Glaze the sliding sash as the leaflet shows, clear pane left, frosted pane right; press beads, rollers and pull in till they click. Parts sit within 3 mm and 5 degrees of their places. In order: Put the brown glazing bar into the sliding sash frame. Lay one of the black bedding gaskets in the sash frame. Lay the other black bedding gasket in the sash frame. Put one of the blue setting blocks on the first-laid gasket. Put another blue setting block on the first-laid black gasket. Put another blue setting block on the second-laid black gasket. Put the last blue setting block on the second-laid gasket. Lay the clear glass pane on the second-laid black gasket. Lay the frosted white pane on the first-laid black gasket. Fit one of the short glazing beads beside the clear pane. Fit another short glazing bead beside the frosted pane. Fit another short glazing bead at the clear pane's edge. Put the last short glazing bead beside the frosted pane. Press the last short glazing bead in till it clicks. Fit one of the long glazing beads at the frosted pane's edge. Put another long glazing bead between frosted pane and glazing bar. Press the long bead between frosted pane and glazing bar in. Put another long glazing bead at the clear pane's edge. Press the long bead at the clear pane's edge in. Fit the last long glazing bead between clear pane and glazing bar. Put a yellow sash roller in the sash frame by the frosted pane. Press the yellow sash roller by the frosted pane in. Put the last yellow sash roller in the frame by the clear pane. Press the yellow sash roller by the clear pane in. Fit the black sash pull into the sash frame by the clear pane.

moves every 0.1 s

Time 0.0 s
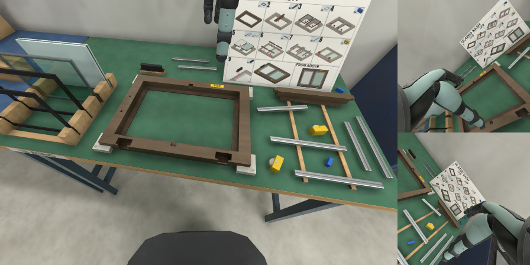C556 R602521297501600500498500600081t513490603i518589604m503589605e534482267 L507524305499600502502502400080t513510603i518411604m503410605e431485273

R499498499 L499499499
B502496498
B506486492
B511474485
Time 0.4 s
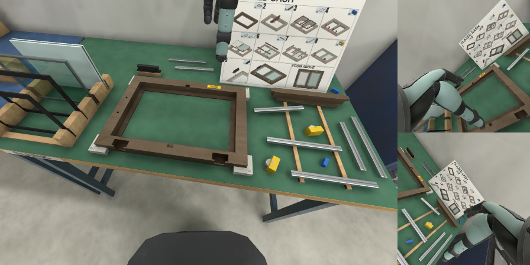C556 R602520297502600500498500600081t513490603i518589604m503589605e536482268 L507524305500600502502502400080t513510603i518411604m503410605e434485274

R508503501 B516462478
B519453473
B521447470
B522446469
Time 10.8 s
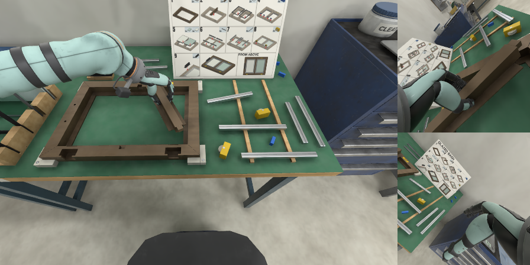C556 R602521296501600500498500600081t513490603i518589604m503589605e534482266 L471591341502600502410502456018t513476604i520446605m504445605e395542286

L465498490499519500500
L465499491500518500500
L464500492500518501500
L465502493499519501500
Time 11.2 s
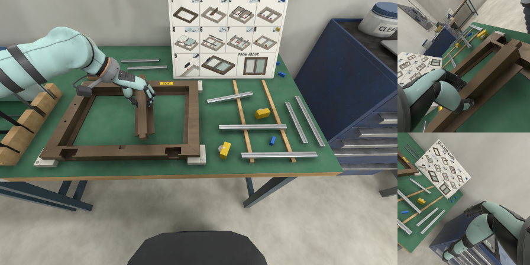C556 R602521296501600500498500600081t513490603i518589604m503589605e534482266 L455591337502600502402502482018t513476604i520446605m504445605e387545279

L468504493499518500500
L477507495499512500500
L487509497499507501500
L495505498
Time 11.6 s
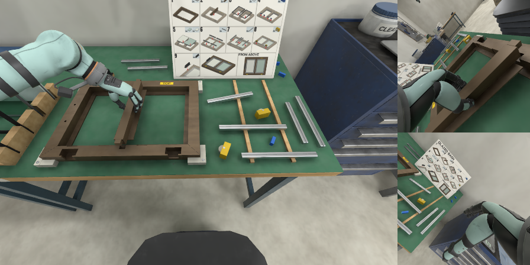C556 R602521296501600500498500600081t513490603i518589604m503589605e534482266 L446595336502600500400502498018t513476604i520446605m504445605e385549277

L500500499500501500500
L501498499
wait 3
L501498499
L502498499
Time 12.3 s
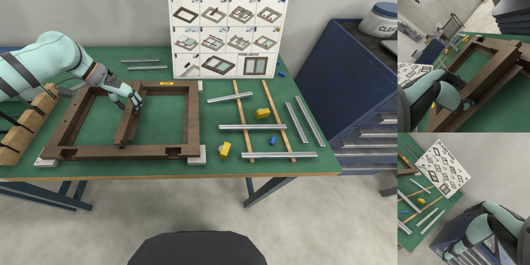C556 R602521296501600500498500600081t513490603i518589604m503589605e534482266 L446595336502600500400502499018t513476604i520446605m504445605e385549277

hold
Lt504475490i497518493
hold
hold
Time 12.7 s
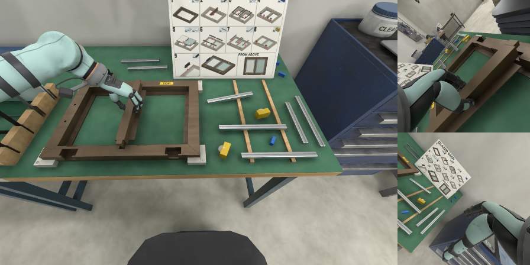C556 R602521296501600500498500600081t513490603i518589604m503589605e534482266 L446595336502600500400502499018t514476604i518446605m504446605e385549277

L499496499500499499500
L499494498500498498500
L499497498
L499501498
